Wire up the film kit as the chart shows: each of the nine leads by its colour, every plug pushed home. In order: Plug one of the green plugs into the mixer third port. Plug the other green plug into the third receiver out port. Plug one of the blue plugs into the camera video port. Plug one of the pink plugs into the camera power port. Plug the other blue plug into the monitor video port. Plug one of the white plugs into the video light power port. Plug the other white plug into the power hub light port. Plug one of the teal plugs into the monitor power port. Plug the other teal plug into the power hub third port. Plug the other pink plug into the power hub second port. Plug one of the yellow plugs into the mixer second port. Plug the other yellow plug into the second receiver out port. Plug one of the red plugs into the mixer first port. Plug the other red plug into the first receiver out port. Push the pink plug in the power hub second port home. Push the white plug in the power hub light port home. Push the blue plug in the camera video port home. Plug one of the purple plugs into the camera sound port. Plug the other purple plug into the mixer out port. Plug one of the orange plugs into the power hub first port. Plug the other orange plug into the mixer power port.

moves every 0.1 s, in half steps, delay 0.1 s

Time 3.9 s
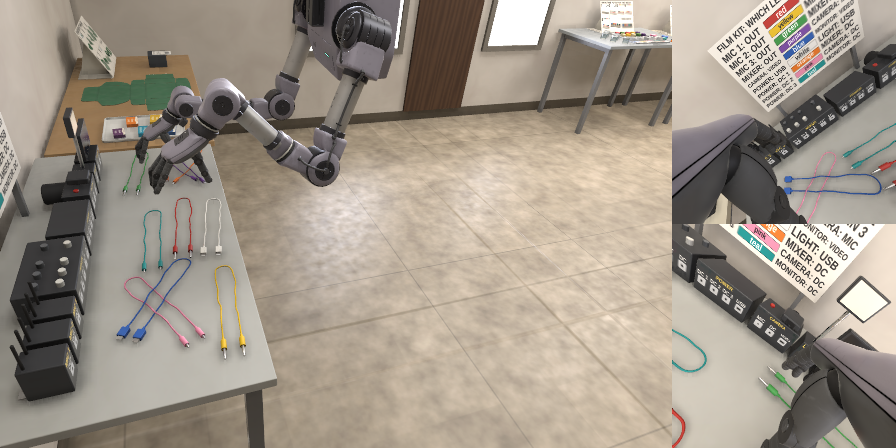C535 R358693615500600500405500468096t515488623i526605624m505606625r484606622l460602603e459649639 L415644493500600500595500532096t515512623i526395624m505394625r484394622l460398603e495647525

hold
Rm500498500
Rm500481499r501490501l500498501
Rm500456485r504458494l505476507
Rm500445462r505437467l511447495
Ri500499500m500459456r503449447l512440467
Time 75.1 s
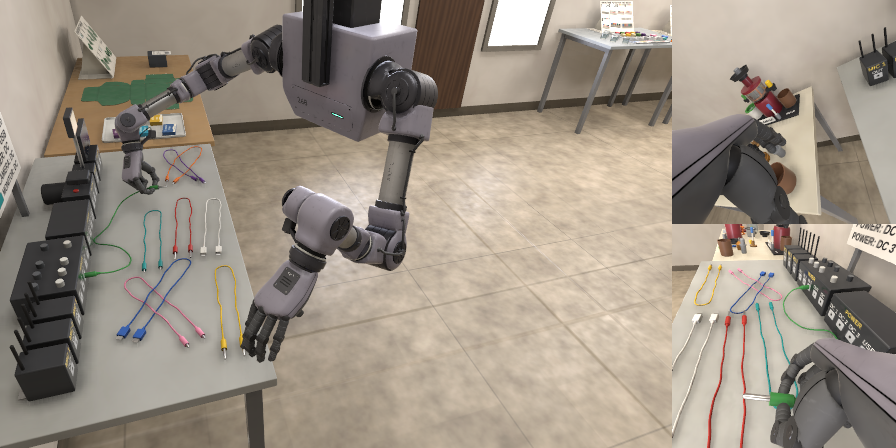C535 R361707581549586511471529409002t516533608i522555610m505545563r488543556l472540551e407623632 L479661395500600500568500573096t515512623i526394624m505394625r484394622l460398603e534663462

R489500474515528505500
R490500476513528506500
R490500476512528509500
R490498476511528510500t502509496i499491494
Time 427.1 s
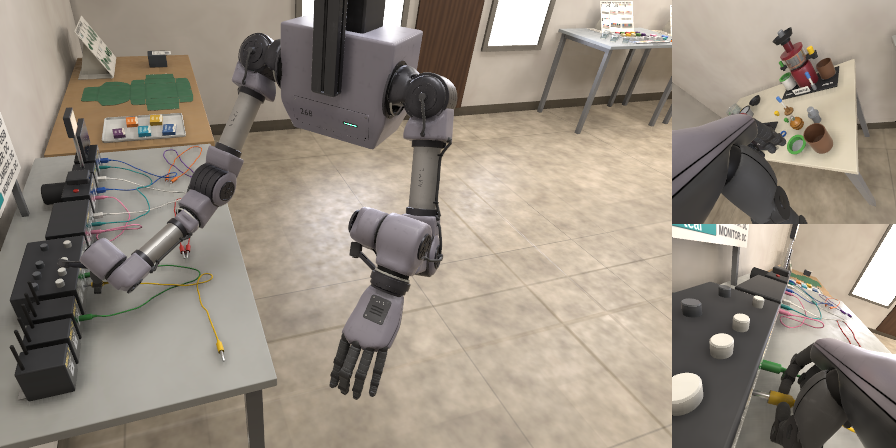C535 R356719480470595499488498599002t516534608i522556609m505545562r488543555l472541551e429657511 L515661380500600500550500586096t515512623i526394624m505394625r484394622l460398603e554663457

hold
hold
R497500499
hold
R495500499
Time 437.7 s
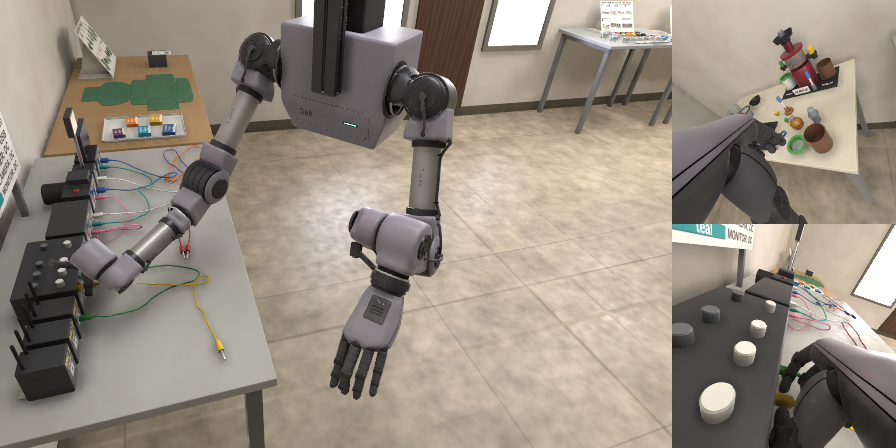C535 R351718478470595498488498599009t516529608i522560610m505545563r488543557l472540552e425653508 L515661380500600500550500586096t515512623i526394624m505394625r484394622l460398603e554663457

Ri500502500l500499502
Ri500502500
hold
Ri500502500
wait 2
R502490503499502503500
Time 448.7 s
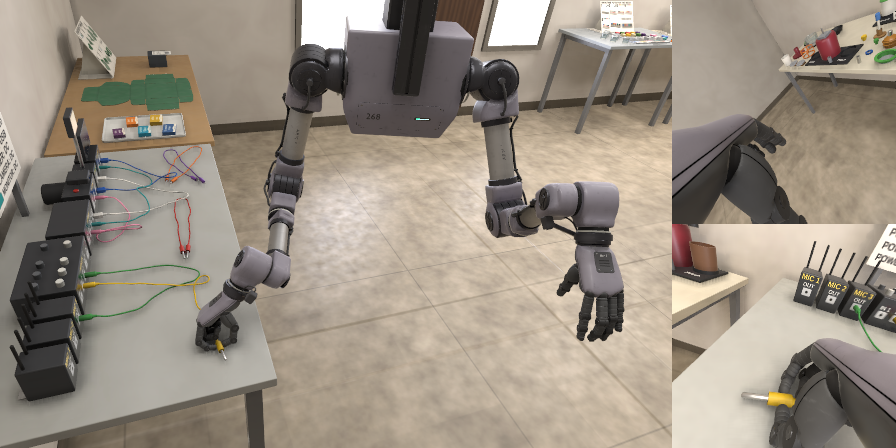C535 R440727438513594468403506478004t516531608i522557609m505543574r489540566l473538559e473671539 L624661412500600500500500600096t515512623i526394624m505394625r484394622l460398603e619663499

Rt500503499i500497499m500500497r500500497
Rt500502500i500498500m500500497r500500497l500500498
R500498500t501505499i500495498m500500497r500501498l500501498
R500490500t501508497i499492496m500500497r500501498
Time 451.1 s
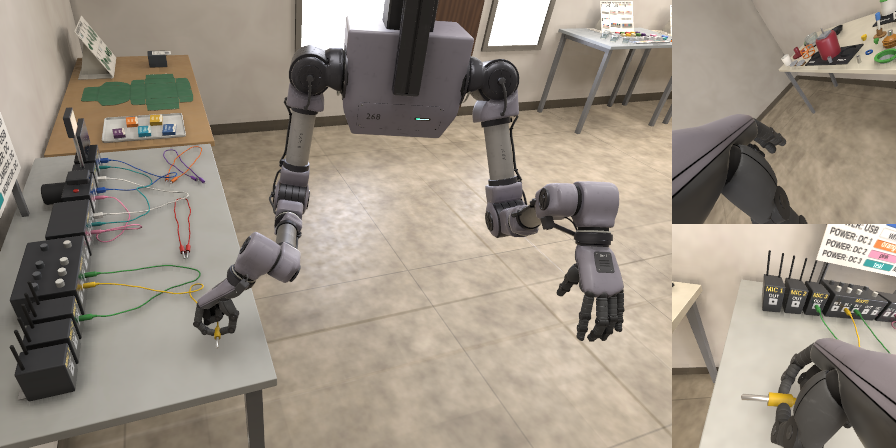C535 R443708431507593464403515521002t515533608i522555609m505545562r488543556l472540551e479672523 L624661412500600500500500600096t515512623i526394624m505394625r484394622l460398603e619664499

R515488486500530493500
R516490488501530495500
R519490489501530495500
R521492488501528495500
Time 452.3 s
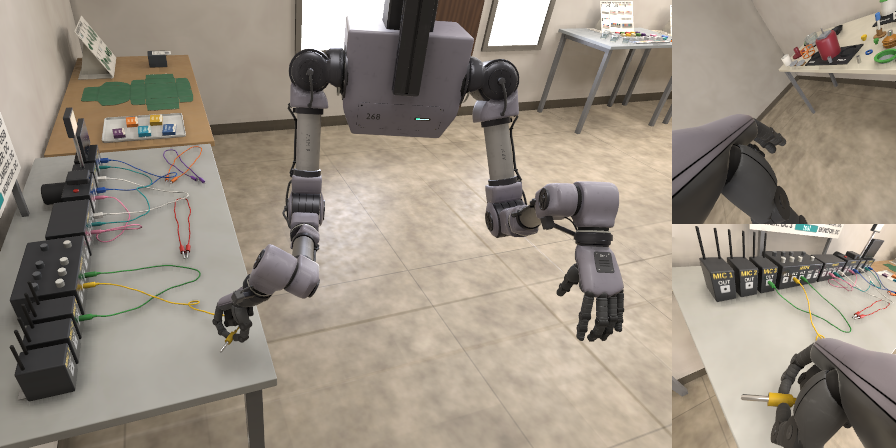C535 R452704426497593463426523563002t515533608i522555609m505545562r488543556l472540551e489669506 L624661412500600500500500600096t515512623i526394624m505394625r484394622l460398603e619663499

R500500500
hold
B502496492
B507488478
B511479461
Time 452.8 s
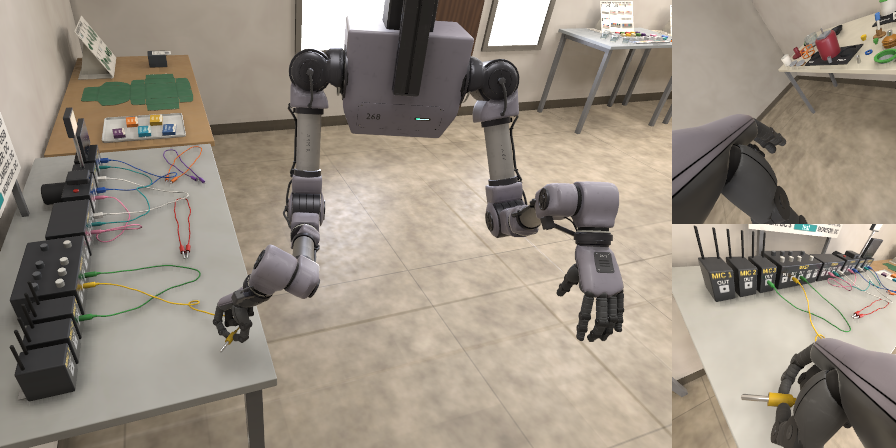C535 R451705426497593463426523563002t515533608i522555609m505545562r488543556l472540551e488669506 L623661412500600500501500600096t515512623i526394624m505394625r484394622l460398603e618663498

R491496496 B515471447
B517466437
B519463432
B518464433
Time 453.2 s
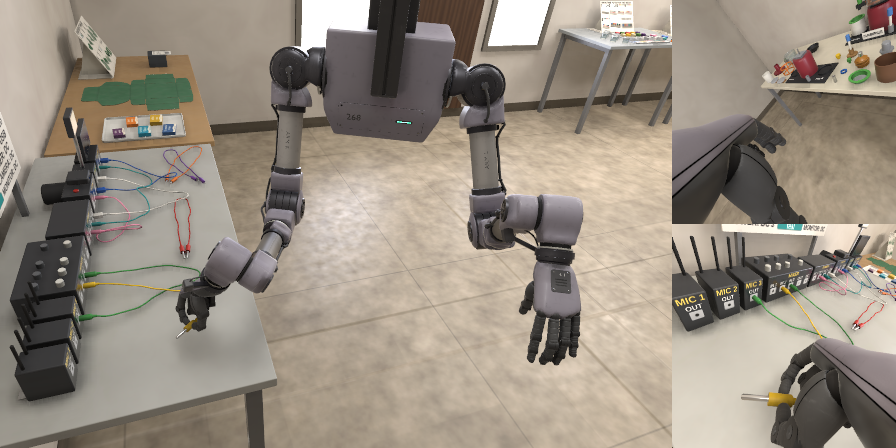C535 R418704437491593464438523575002t515533608i522555609m505545562r488543556l472540551e466669510 L586661394500600500518500598096t515512623i526394624m505394625r484394622l460398603e592663477

B517466437
B514472449
B510480463
B506489478
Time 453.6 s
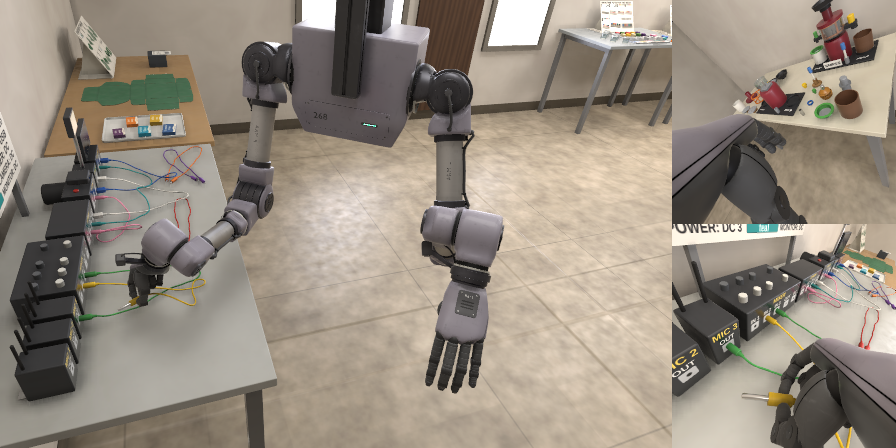C535 R387704454485593466452523585002t515533608i522555609m505545562r488543556l472540551e449669517 L545661382500600500535500594096t515512623i526394624m505394625r484394622l460398603e568663464

hold
hold
hold
hold
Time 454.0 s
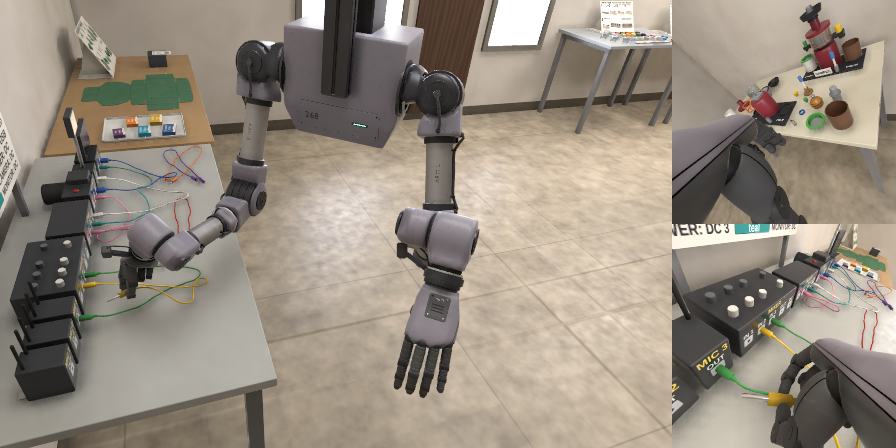C535 R384704457484593466454523586002t515533608i522555609m505545562r488543556l472540551e448669518 L540661381500600500537500593096t515512623i526394624m505394625r484394622l460398603e567663463

hold
hold
hold
R501500497497504499500
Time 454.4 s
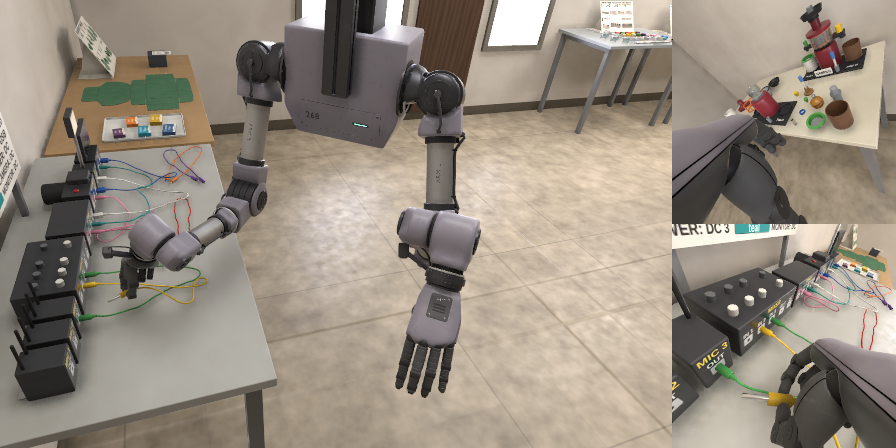C535 R384704457484593467454523586002t515533608i522555609m505545562r488543556l472540551e448669518 L540661381500600500537500593096t515512623i526394624m505394625r484394622l460398603e567663463

R501502495495508499500
R503504489492512498500
R503506482489516497500
R501510478489520497500
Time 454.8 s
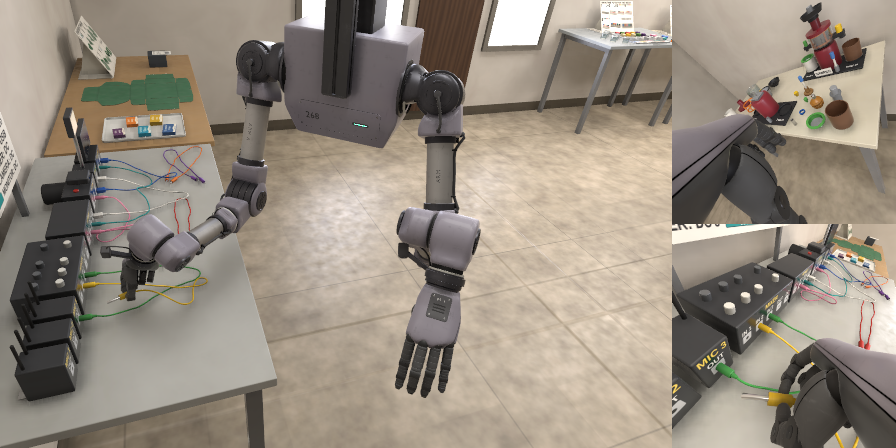C535 R385705455482591463462529588002t515533608i522555609m505545562r488543556l472540551e448668516 L540661381500600500537500593096t515512623i526394624m505394625r484394622l460398603e567663463

R499514475490524494500
R497516472492526495500
R493518469494526494500
R490522464496526493500
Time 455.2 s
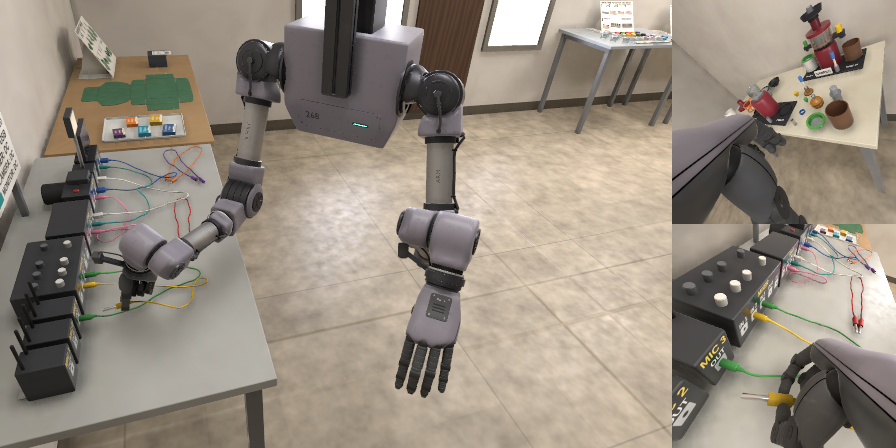C535 R384709448478589461480535592002t515533608i522555609m505545562r488543556l472540551e445665510 L540661381500600500537500593096t515512623i526394624m505394625r484394622l460398603e567664463

R486524460499526494500t503510496
R485526458500524496500t503512495i499489494
R484526461501522497500t503514494i499488493
R483526468500516500500t504515493i499486491
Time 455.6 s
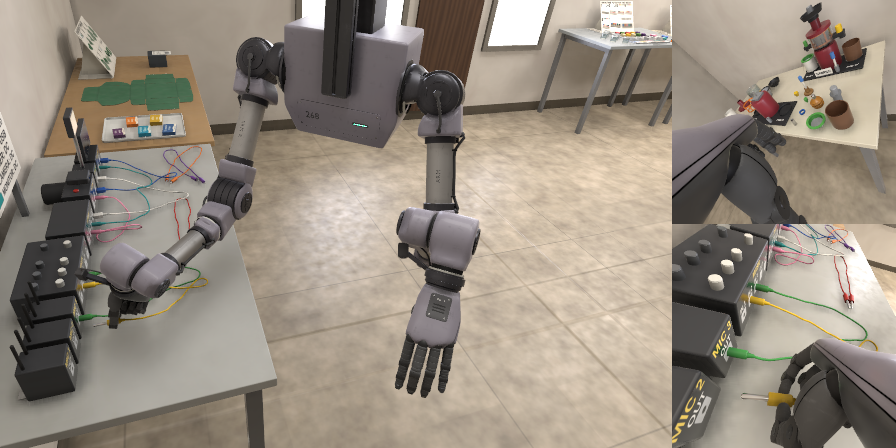C535 R381715440474590465499536593002t515533608i522555609m505545562r488543556l472540551e439658498 L540661381500600500537500593096t515512623i526394624m505394625r484394622l460398603e567664463

R484524472500510500500t504517491i499484489
R486518480500506500500t505519490i499483488
R490510487
R494506494t504517491i499485490
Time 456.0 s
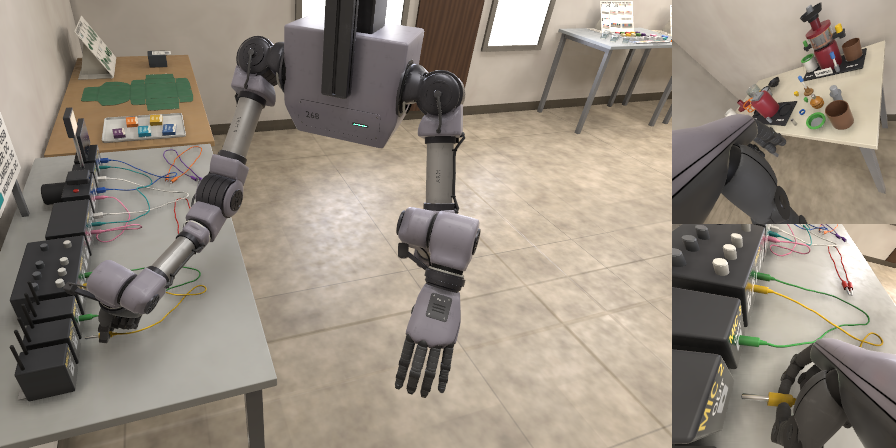C535 R378719435472590467504535593001t515534608i522555609m505545562r488543556l472540551e436652491 L540661381500600500537500593096t515512623i526394624m505394625r484394622l460398603e567664463

Rt504512494i499489493r500501499
Rt503508496i499492496l500500499
hold
Rt503509496
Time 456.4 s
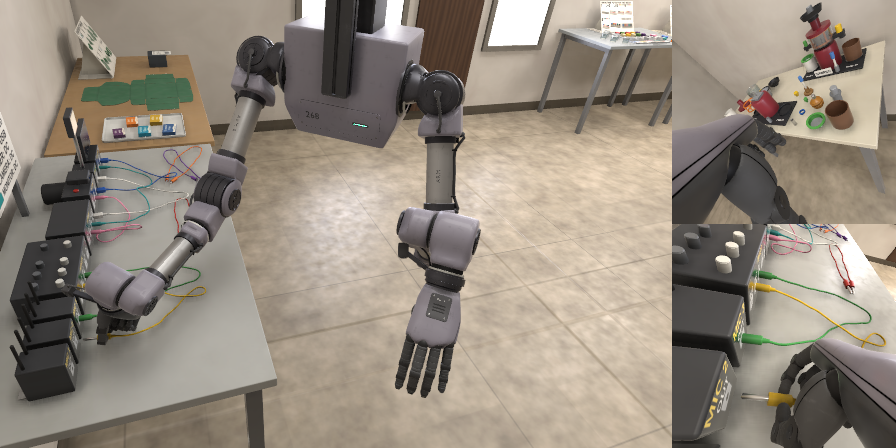C535 R377719435472590467504536593002t515533608i522555610m505545562r488544555l472540550e436651491 L540661381500600500537500593096t515512623i526394624m505394625r484394622l460398603e567663463

hold
R500498500
L500506500
Re502518503 L500516500e500516500
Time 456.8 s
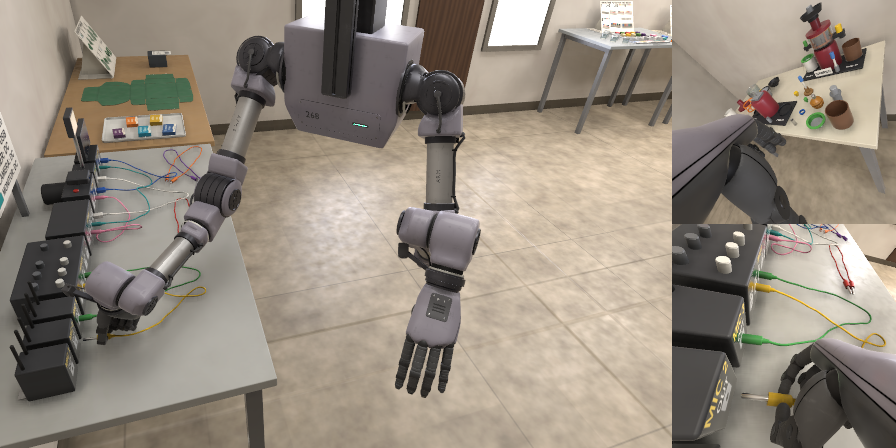C535 R377719435472590467504536593002t516533608i522555610m505545562r488544555l472540550e436652491 L540661381500600500537500593096t515512623i526394624m505394625r484394622l460398603e567664464

Re503534505 L500524500e499526498
Re503540505 L500530500e498534497
Re502536503 L500528500e499532498
Re501532502 L500528500e500530500
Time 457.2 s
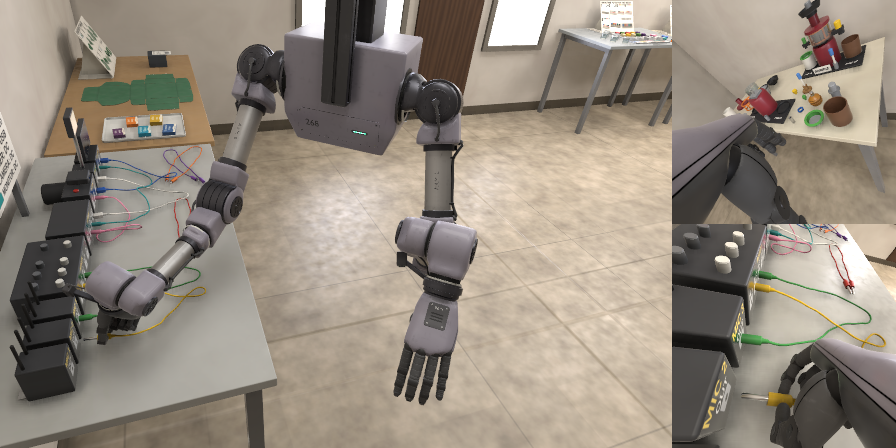C535 R377719435472590467504536593002t516533608i522555610m505545562r488544555l472540550e436659492 L540667381500600500537500593096t515512623i526394624m505394625r484394622l460398603e567670463

R500500500e501524502 L500524500e500524500
L500516500
hold
hold
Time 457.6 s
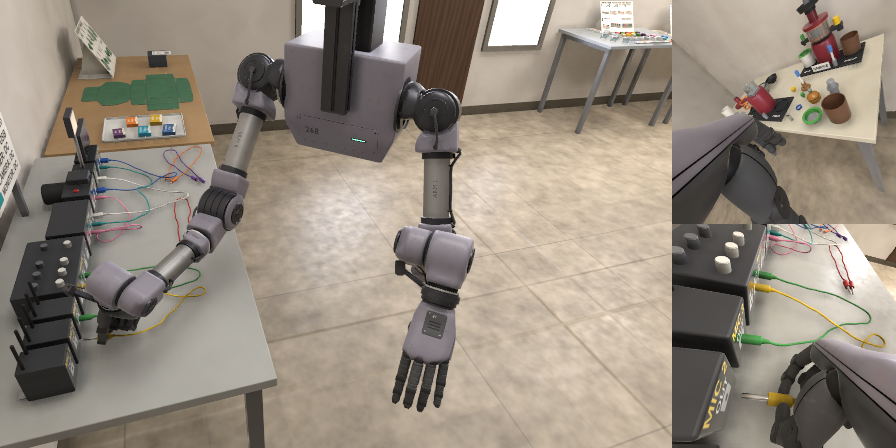C535 R377719435472590467504536593002t516533608i522555610m505545562r488544555l472540550e436662492 L540671381500600500537500593096t515512623i526394624m505394625r484394622l460398603e567673463

hold
R495502499500498500500
R487502498500496500500
R485500497498494501500
R486498499498494501500
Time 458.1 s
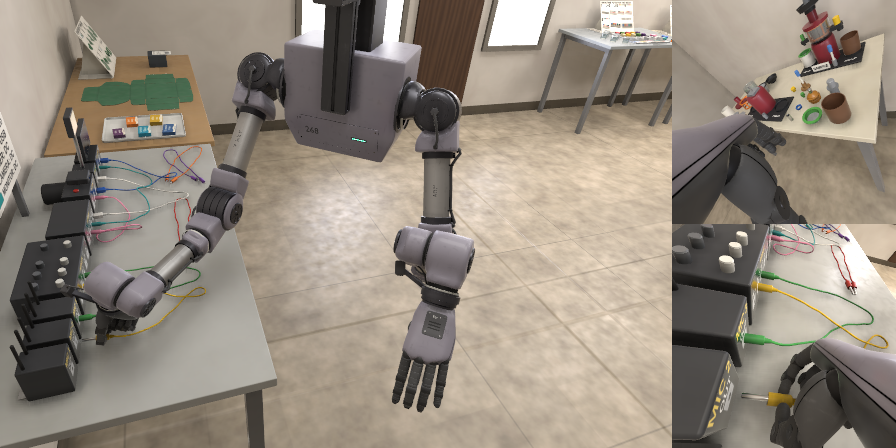C535 R376719435473590466502536593002t516533608i522555610m505545562r488544555l472540550e435662492 L540671381500600500537500593096t515512623i526394624m505394625r484394622l460398603e567673464

hold
R497500499
hold
hold
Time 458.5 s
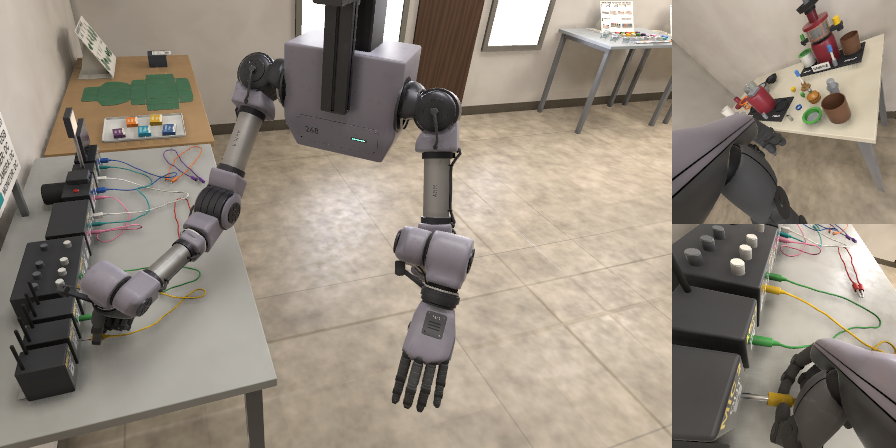C535 R374719434473590465500536593002t516533608i522555610m505545562r488544555l472540550e435662492 L540671381500600500537500593096t515512623i526394624m505394625r484394622l460398603e567673464

hold
R501500497500498500500
R501500495500496500500
hold
hold
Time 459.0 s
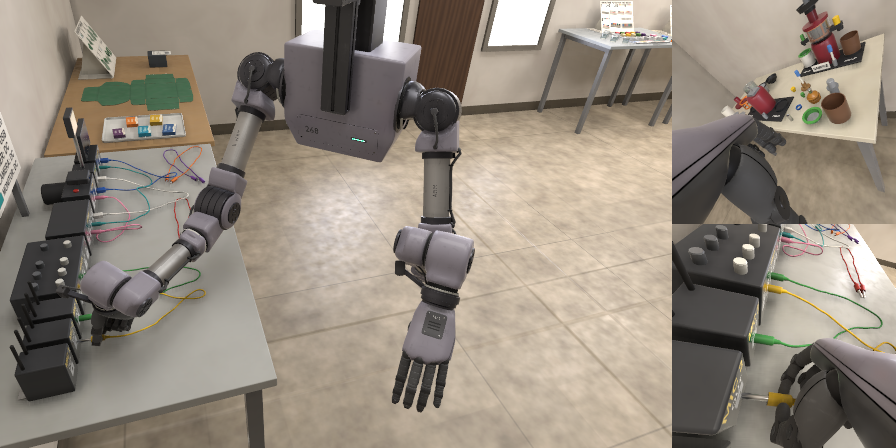C535 R374719434474590465498536593002t516533608i522555610m505545562r488544555l472540550e435661492 L540671381500600500537500593096t515512623i526394624m505394625r484394622l460398603e567673464

hold
R501502502
R499502503
hold
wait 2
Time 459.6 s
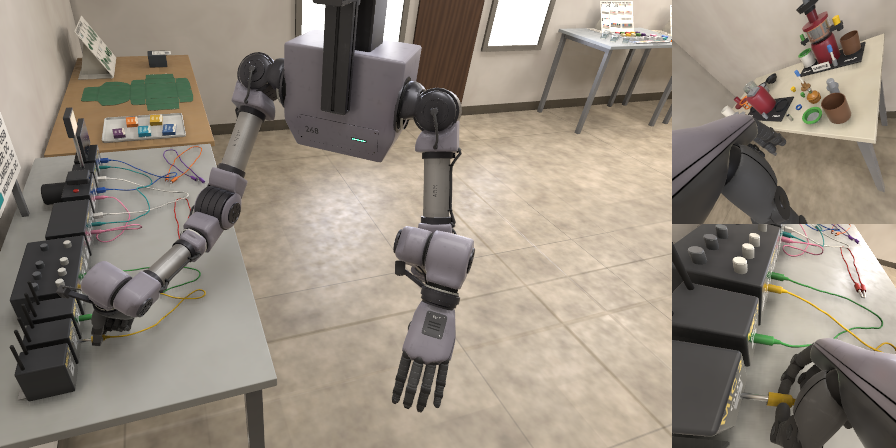C535 R374719434474590465498536593002t516533608i522555610m505545562r488544555l472540550e435662492 L540671381500600500537500593096t515512623i526394624m505394625r484394622l460398603e567673464

hold
R497500499
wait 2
R499500498
R496500498
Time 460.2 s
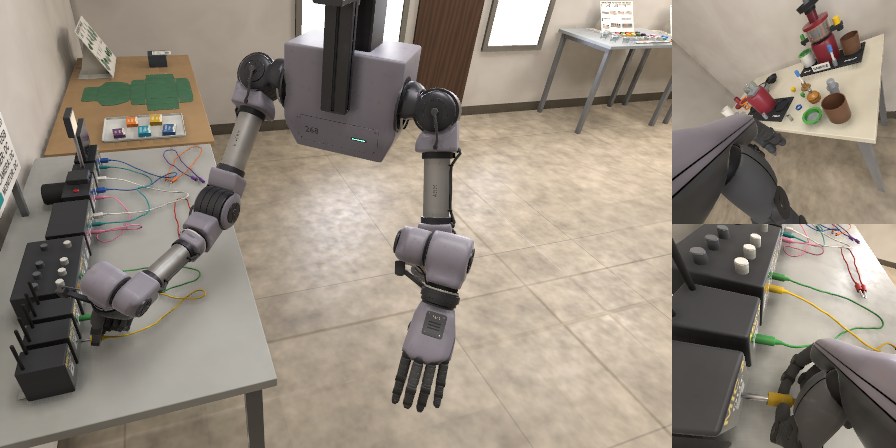C535 R374719434474590465498536593002t516533608i522555610m505545562r488544555l472540550e434661492 L540671381500600500537500593096t515512623i526394624m505394625r484394622l460398603e567673464

R495500499
R496500500
R496500498
R495500496
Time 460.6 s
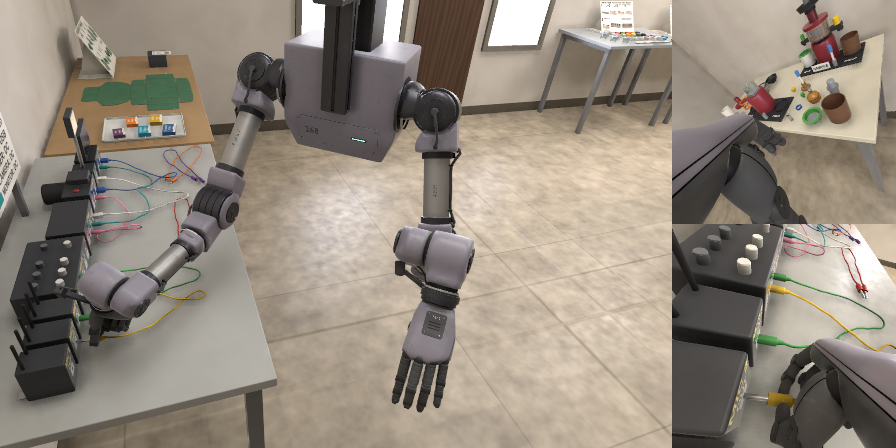C535 R373719434474590465498536593002t516533608i522555610m505545562r488544555l472540550e434660491 L540671381500600500537500593096t515512623i526394624m505394625r484394622l460398603e567673464

hold
R495500499
R495500499
R495498499
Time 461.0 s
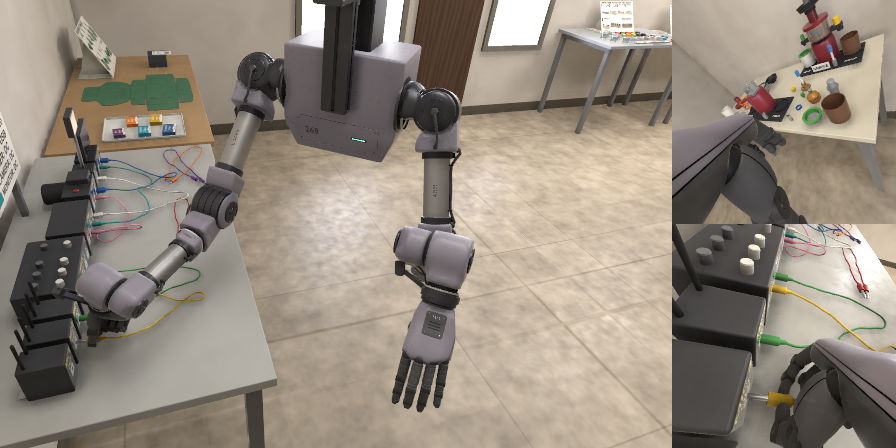C535 R372719433474590465498536593002t516533608i522555610m505545562r488544555l472540550e433660490 L540671381500600500537500593096t515512623i526394624m505394625r484394622l460398603e567673464

R495498499
R495500499t503510496i499491494r500499501l500500501
R492500498t503512495i499489493
R500498500t504515493i499487491
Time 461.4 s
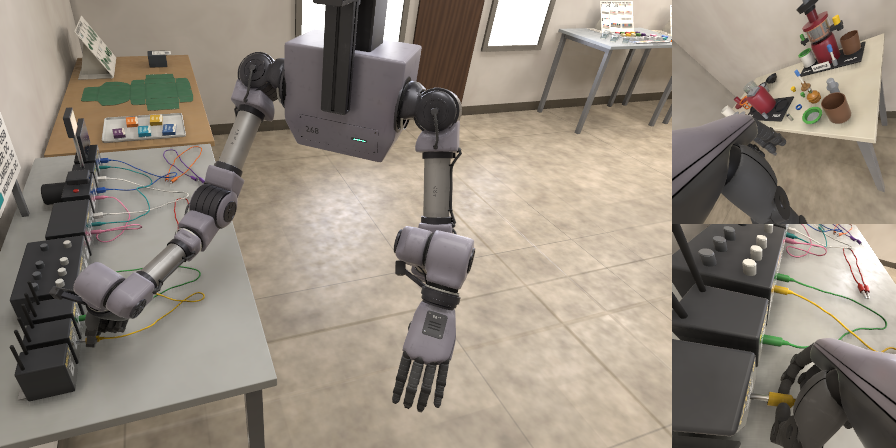C535 R372719433474590465498536593002t516533608i522555609m505545562r488543555l472540551e432659490 L540671381500600500537500593096t515512623i526394624m505394625r484394622l460398603e567673464

R500498500
hold
hold
hold
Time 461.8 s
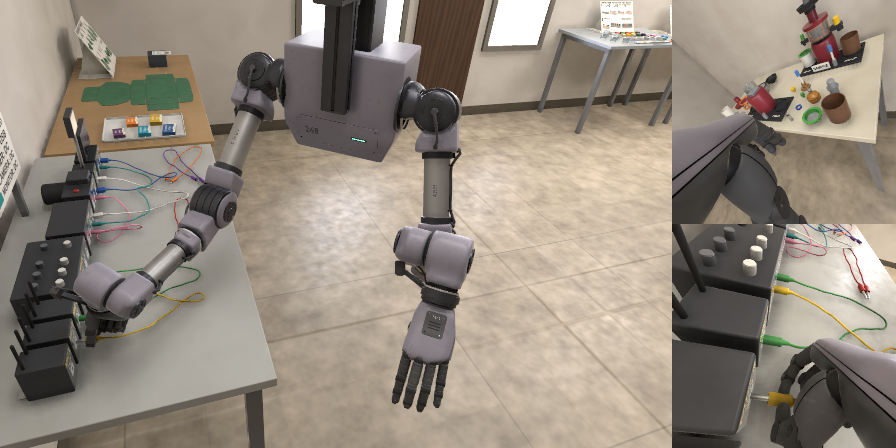C535 R371719433474590465498536593002t516533608i522555609m505545562r488543556l472540551e433659490 L540671381500600500537500593096t515512623i526394624m505394625r484394622l460398603e567673464

hold
R496498500t503511495i499491494r500501499l500500499
R493498500t503509496i499492495
Rt503510496i499491495
Rt503512495i499489494
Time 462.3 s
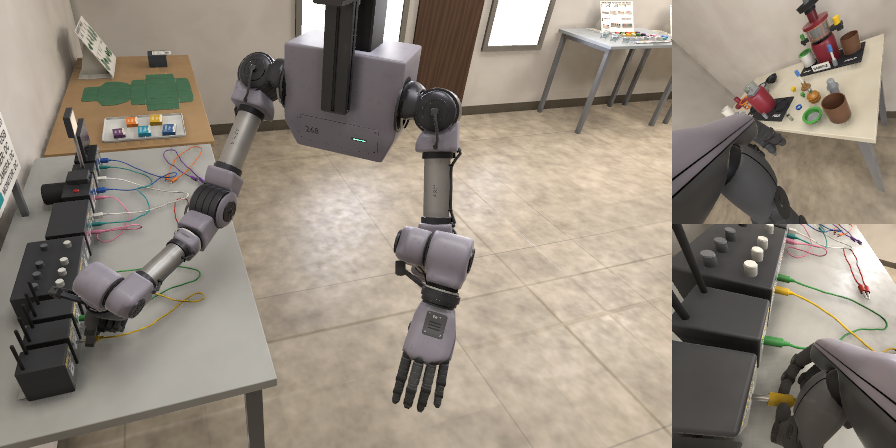C535 R371719433474590465498536593002t515534608i522555609m505545562r488543555l472540550e432659490 L540671381500600500537500593096t515512623i526394624m505394625r484394622l460398603e567673464

Rt504514494i499488493r500499501l500500501
Rt504515492i499486491
Rt505518491i499484489
R496498500t505519490i499483488
R495496499
R495496499
R495496499
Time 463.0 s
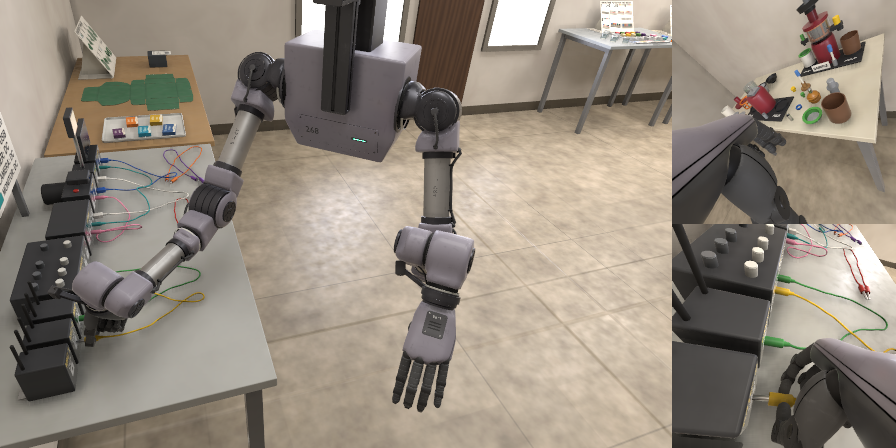C535 R371719433474590465498536593001t515534608i522555609m505545562r488543556l472540551e432659490 L540671381500600500537500593096t515512623i526394624m505394625r484394622l460398603e567673464

hold
hold
R494498497
R492498495
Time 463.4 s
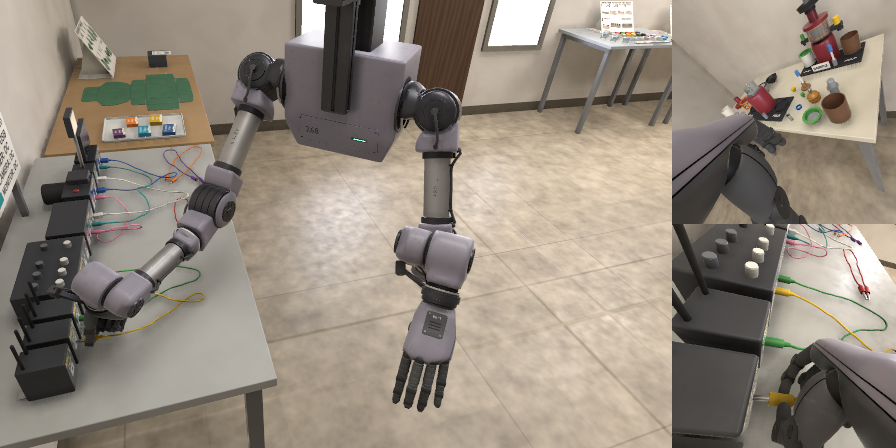C535 R371719433474590465498536593001t515534608i522555609m505545562r488543556l472540551e432659490 L540671381500600500537500593096t515512623i526394624m505394625r484394622l460398603e567673464

R492496495
hold
hold
R495496496
R492496495
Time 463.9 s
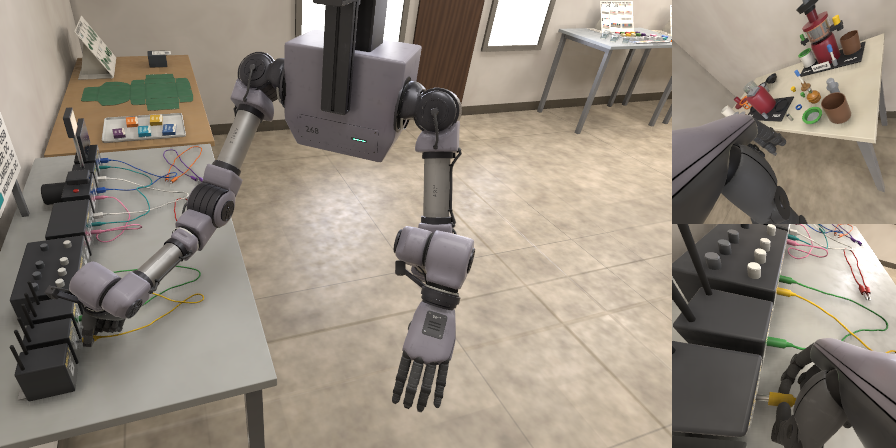C535 R370718433474590465498536593001t515534608i522555609m505545562r488543556l472540551e431658489 L540671381500600500537500593096t515512623i526394624m505394625r484394622l460398603e567673464

R491498496
R492498498
R494496497
hold
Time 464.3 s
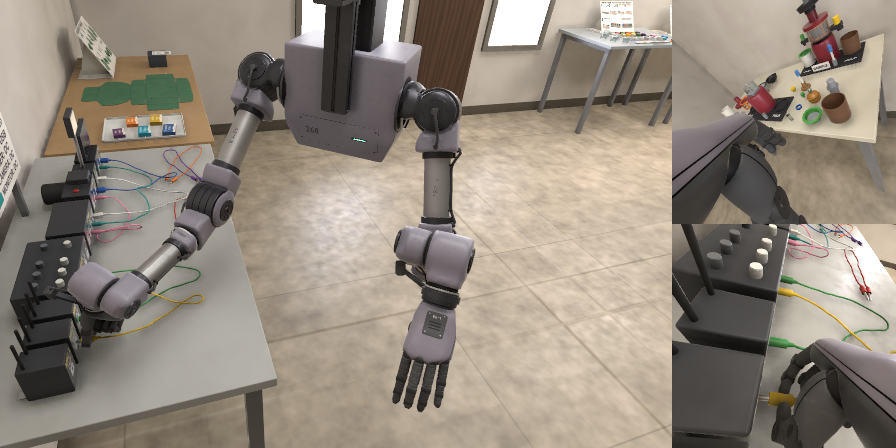C535 R369718432474590465498536593001t515534608i522555609m505545562r488543556l472540551e431657489 L540671381500600500537500593096t515512623i526394624m505394625r484394622l460398603e567673464

hold
R492496498
R491496496
R490496494
R489496493
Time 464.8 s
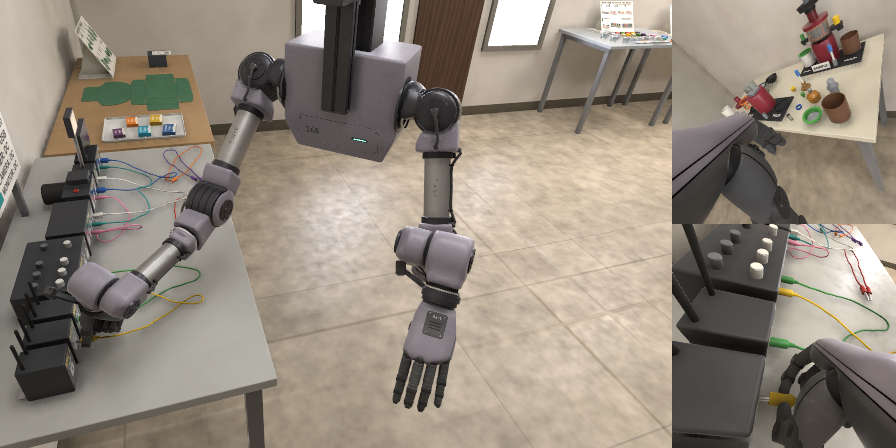C535 R369719432474590465498536593001t515534608i522555609m505545562r488543556l472540551e430657488 L540671381500600500537500593096t515512623i526394624m505394625r484394622l460398603e567673464

hold
hold
R488492495
R485492495
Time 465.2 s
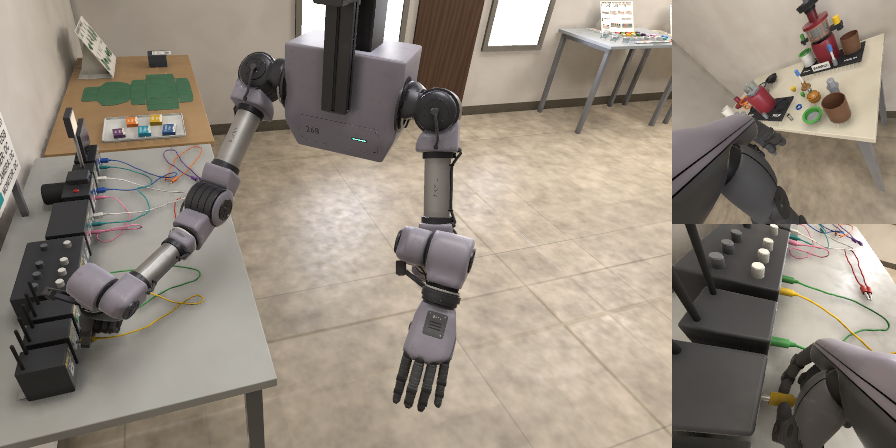C535 R369719432474590465499536593001t515534608i522555609m505545562r488543556l472540551e430656488 L540671381500600500537500593096t515512623i526394624m505394625r484394622l460398603e567673464

R485492495
R485494495
R485494495
R488494495
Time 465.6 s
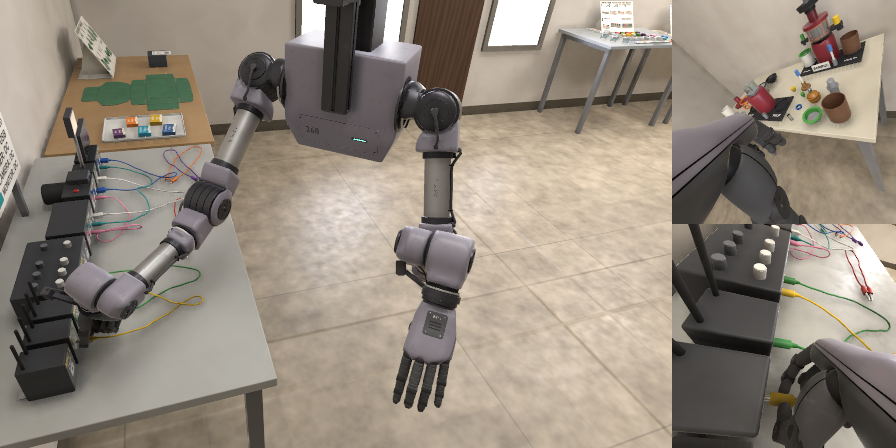C535 R368718432474590465499536593001t514534608i522555609m505545562r488543556l472540551e429655487 L540671381500600500537500593096t515512623i526394624m505394625r484394622l460398603e567673464

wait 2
R489494497
R486494496
R485494495
R485492495
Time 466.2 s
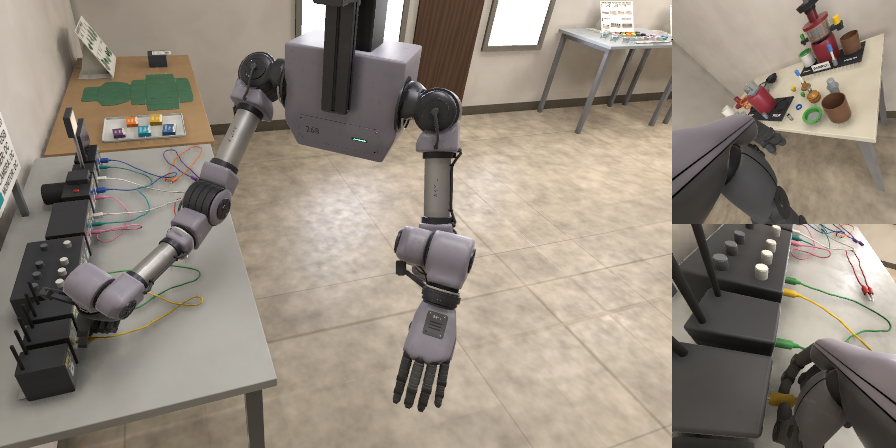C535 R367718432474590465499536593001t514534608i522555609m505545562r488543556l472540551e429655487 L540671381500600500537500593096t515512623i526394624m505394625r484394622l460398603e567673464

R486492496
Rt507518489
hold
hold
R486492496
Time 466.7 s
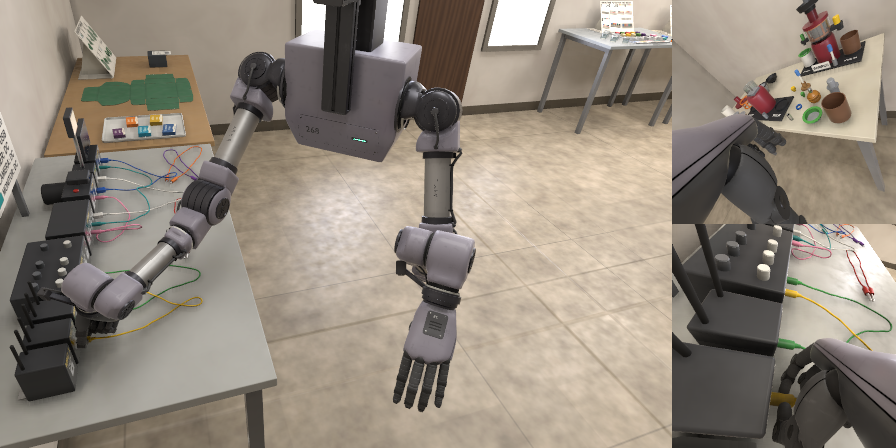C535 R367718431474590465499536593001t514534608i522555609m505545562r488543556l472540551e429655487 L540671381500600500537500593096t515512623i526394624m505394625r484394622l460398603e567673464

R484492496
R483492494
hold
R486490496
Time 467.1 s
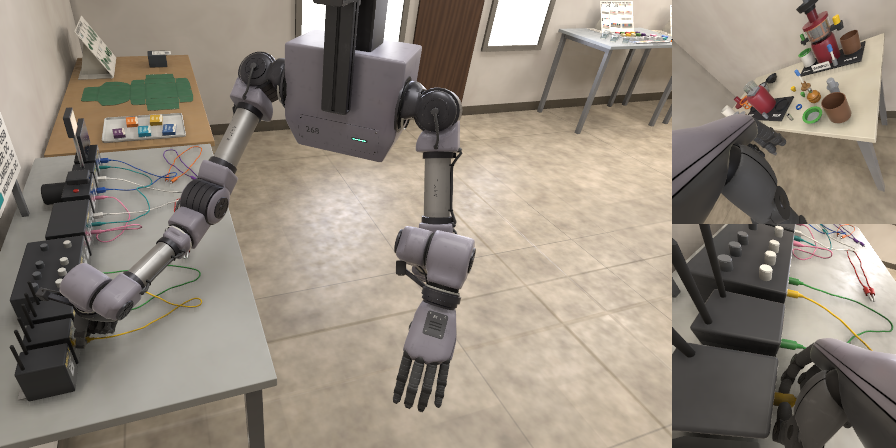C535 R366718431474590465499536593001t514535608i522555609m505545562r488543556l472540551e428654486 L540671381500600500537500593096t515512623i526394624m505394625r484394622l460398603e567673464

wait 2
R484490496
R483490494
R481490495
R480490493
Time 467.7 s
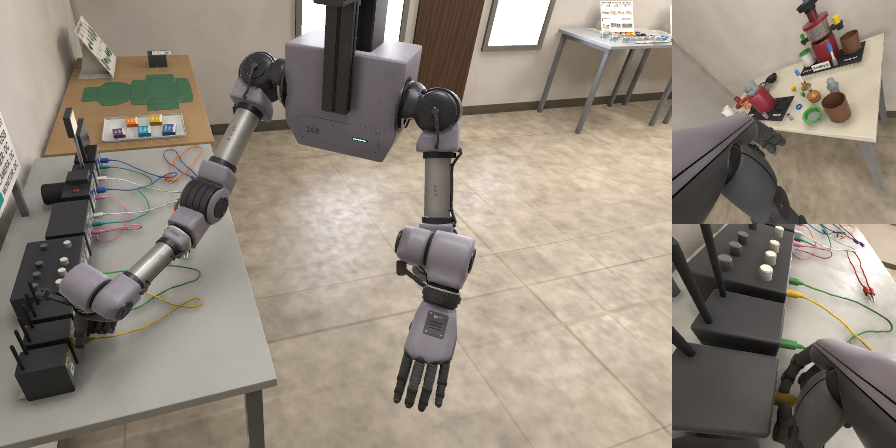C535 R366718431475590465499536593001t514535608i522556609m505545562r488543556l472540551e428653486 L541671382500600500537500593096t515512623i526394624m505394625r484394622l460398603e567673464

hold
hold
R486492496
R490492499
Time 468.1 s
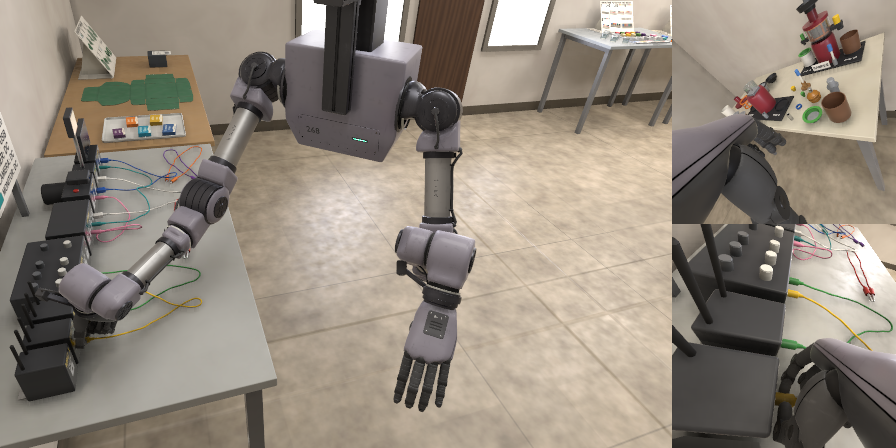C535 R366718431474590465499536593001t514535608i522556609m505545562r488543556l472540551e428653486 L541671382500600500537500593096t515512623i526394624m505394625r484394622l460398603e567673464

R495494503
R499496505
R501498506
R504500507
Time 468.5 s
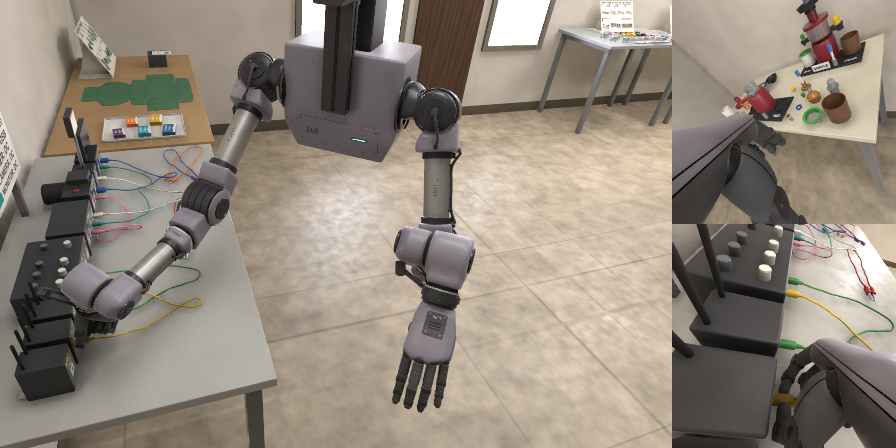C535 R367718431474590464498537593001t515534608i522555609m505545562r488543556l472540551e429655487 L540671381500600500537500593096t515512623i526394624m505394625r484394622l460398603e567673463

R504500507
R504500507
Rt507519489
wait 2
R501502502
hold
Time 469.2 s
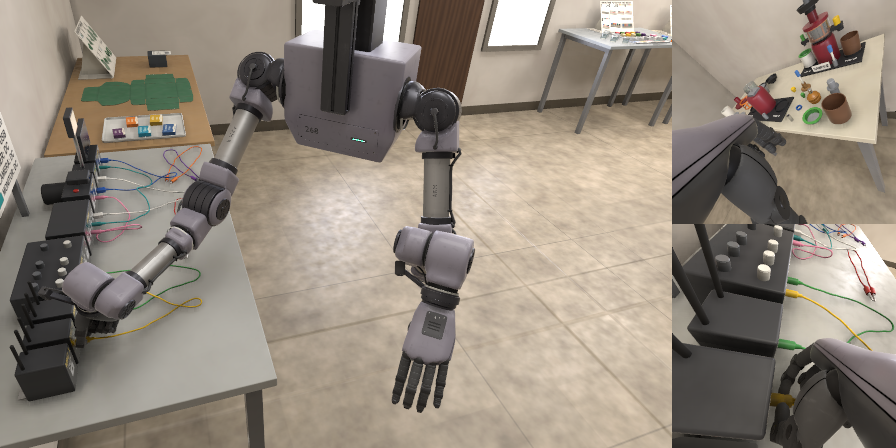C535 R367719432474590464498536593002t516533609i522555609m505545562r488543556l472540551e429656488 L540671381500600500537500593096t515512623i526394624m505394625r484394622l460398603e567673464

hold
hold
R500500500
hold
hold
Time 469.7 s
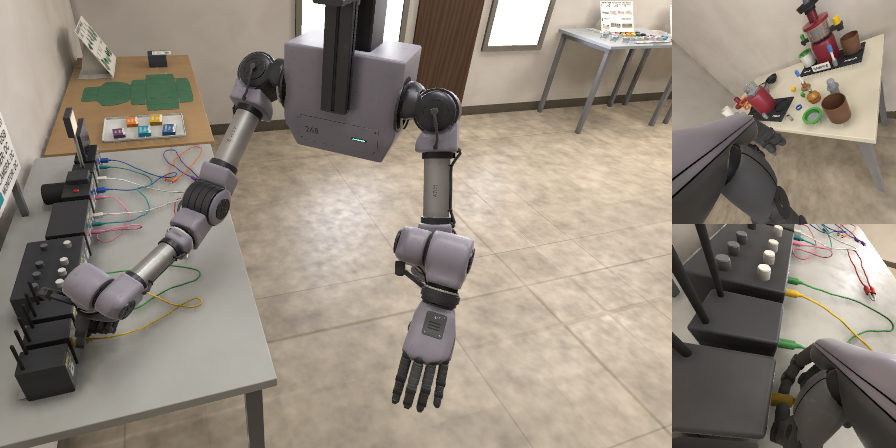C535 R367719431474590465498536593002t516533608i522555609m505545562r488543556l472540551e429655487 L540671381500600500537500593096t515512623i526394624m505394625r484394622l460398603e567673464

hold
Rt504514493i499488493
Rt502504498i500496498
Rt500499500i500501500
hold
Rt500499500
Ri500501500
Rt500497500i500503500
Rt501496500i500504500
hold
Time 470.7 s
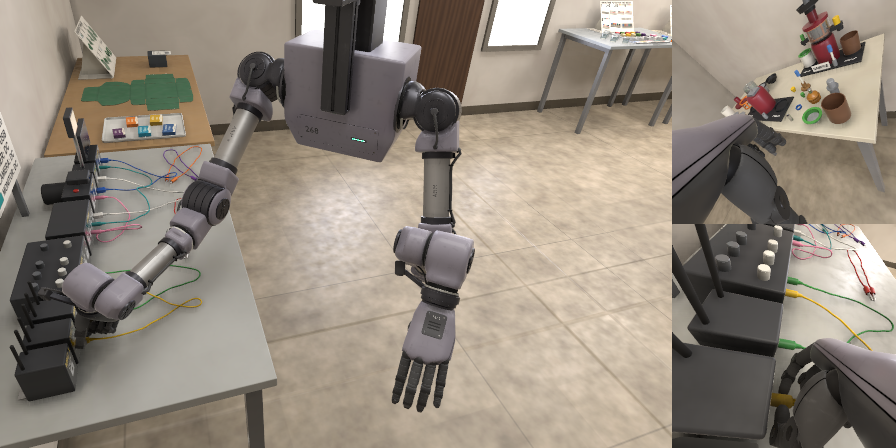C535 R367719432474590465498536593007t516530608i522558610m505545562r488543556l472540551e429655487 L540671381500600500537500593096t515512623i526394624m505394625r484394622l460398603e567673464

Rt500501500i500502500m500499504r500499504l500499503
Rt499503500m500498507r500498506l501498505
Ri500501500m500498507r500497507l501498506
Rt500502500m500499507r500499505
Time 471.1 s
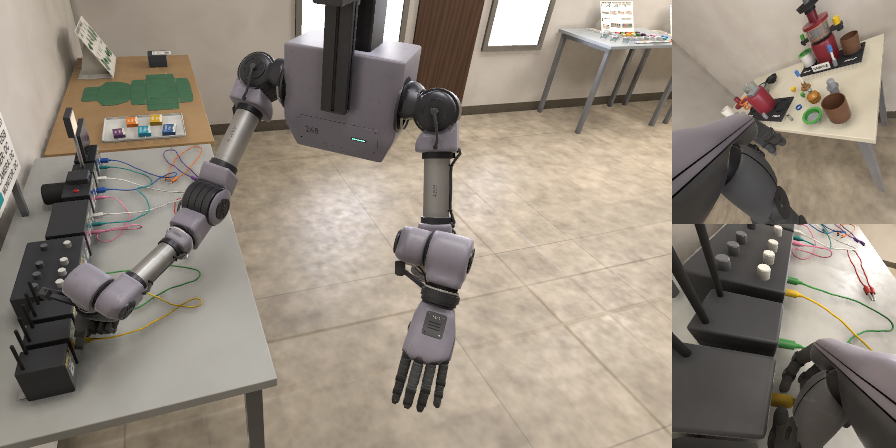C535 R367719431474590465498536593007t516530609i522561610m505544568r489541561l473538555e429655487 L540671381500600500537500593096t515512623i526394624m505394625r484394622l460398603e567673464

Rr500500504l500500503
Rt500501500l500500502
Rr500500501
hold
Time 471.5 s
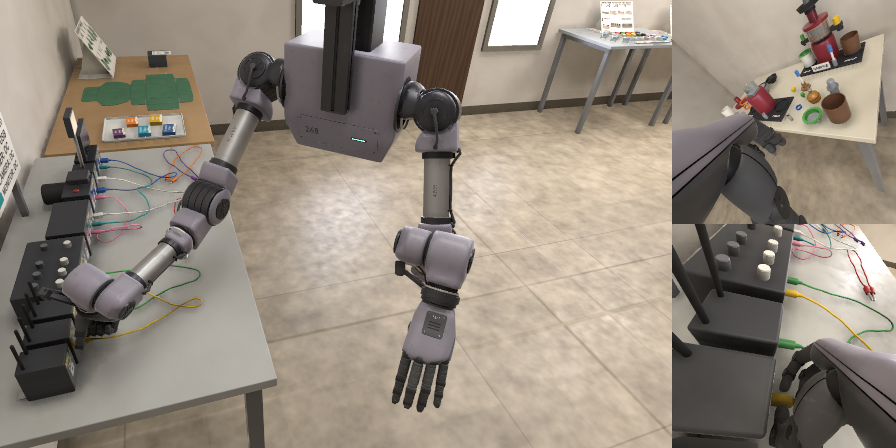C535 R367719431474590465498536593006t516531609i522561610m505543573r489540565l473538559e429655487 L540671381500600500537500593096t515512623i526394624m505394625r484394622l460398603e567673464

R501498502
R502492503
R503484505
R498472501501502502500
R497464499m500500501
